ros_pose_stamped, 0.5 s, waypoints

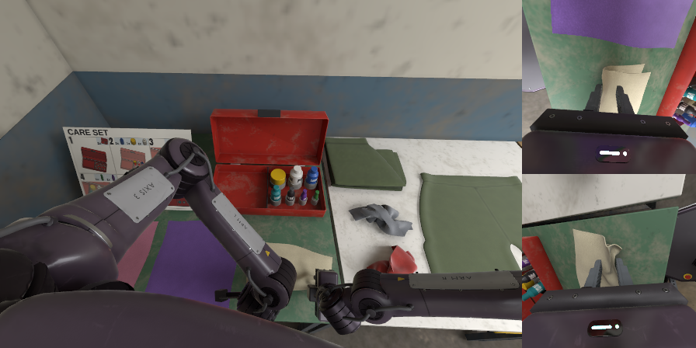R 328 -89 31, 41 11 -91, -88 -20 -42, 26. L 289 78 32, 41 11 -91, 88 21 42, 26. Base. Head 17 52. Camera 128 22 757, 59 18 -79, 30 -96 0
right_pose: {position: {x: 0.3275, y: -0.0887, z: 0.0311}, orientation: {x: -0.765, y: 0.606, z: -0.129, w: 0.173}}
right_gripper: {position: 0.0259}
left_pose: {position: {x: 0.2887, y: 0.0781, z: 0.0317}, orientation: {x: 0.604, y: 0.767, z: 0.174, w: 0.129}}
left_gripper: {position: 0.0262}
base: {forward: 0.0000, left: 0.0000, turn_left: 0.000}
head: {pan: 0.300, tilt: 0.902}

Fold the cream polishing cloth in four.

right_pose: {position: {x: 0.3139, y: -0.0964, z: 0.0771}, orientation: {x: -0.773, y: 0.607, z: -0.108, w: 0.147}}
right_gripper: {position: 0.0471}
left_pose: {position: {x: 0.2727, y: 0.0722, z: 0.0765}, orientation: {x: 0.607, y: 0.771, z: 0.155, w: 0.116}}
left_gripper: {position: 0.0472}
base: {forward: -0.0001, left: 0.0000, turn_left: 0.000}
head: {pan: 0.301, tilt: 0.902}
